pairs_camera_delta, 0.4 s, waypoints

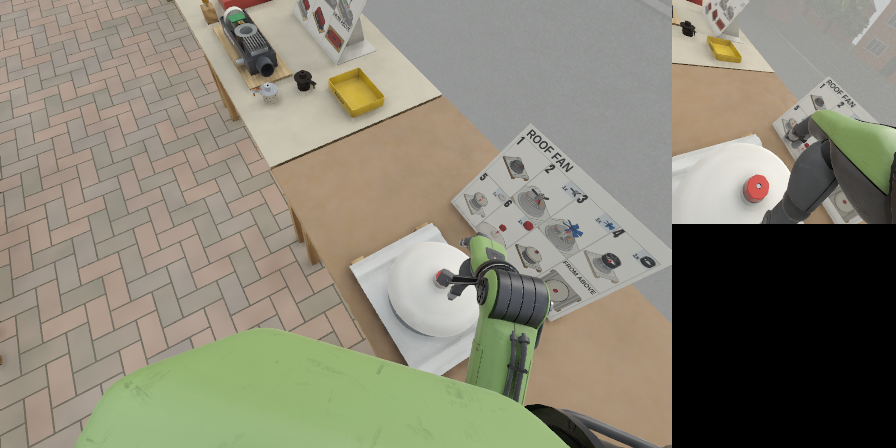R 250 90 651, -7 42 90, 42 -81 41, 96, tips 15 -12 123, 24 105 124, 6 106 125, -10 40 66. Base. Camera 878, 0 -46 -89

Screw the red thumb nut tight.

position x=+10 y=-12 z=-33 rotation rx=-0.1 ry=+0.0 rz=-0.1 thumb thumb_x=+0 thumb_y=+0 thumb_z=+0 index index_x=+0 index_y=-1 index_z=+0 middle middle_x=+0 middle_y=+0 middle_z=+0 ring ring_x=+0 ring_y=+0 ring_z=-1 | base forward=+0 left=+0 turn_left=+0.0
